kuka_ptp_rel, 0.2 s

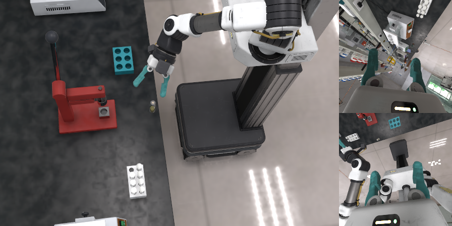R joints 20 31 85 58 145 -115 -132, 403 -5 698, 0 0 -100, 0 -100 0, 72. L joints 65 27 71 129 80 -62 -31, 463 303 429, 47 65 -60, -88 33 -33, 72. Torso joints 905. Camera 570 866 1612, -12 -37 -92, -99 14 7

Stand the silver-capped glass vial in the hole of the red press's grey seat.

R: PTP_REL {A1 0.26, A2 -0.11, A3 0.16, A4 0.20, A5 0.14, A6 0.07, A7 0.03}
L: PTP_REL {A1 -4.66, A2 9.48, A3 -5.91, A4 3.09, A5 -16.29, A6 -5.00, A7 26.53}
